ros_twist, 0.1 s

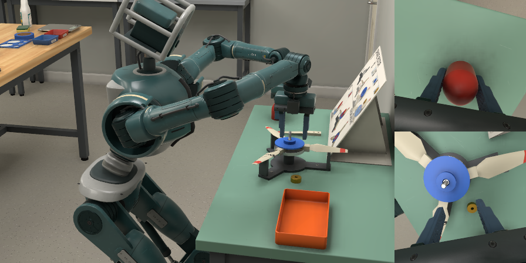R 475 -50 121, 0 0 -100, 100 -5 0, 54. L 381 389 20, 1 0 -100, -1 100 0, 49. Base. Camera 613 -1713 791, -23 90 -37, 97 24 -1

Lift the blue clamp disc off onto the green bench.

right_twist: {linear: {x: -0.032, y: 0.117, z: -0.072}, angular: {x: -0.01, y: -0.01, z: -1.08}}
right_gripper: {position: 0.054}
left_twist: {linear: {x: 0.000, y: 0.000, z: 0.000}, angular: {x: 0.00, y: 0.00, z: 0.00}}
left_gripper: {position: 0.040}
cmd_vel: {linear: {x: 0.000, y: 0.000}, angular: {z: 0.00}}
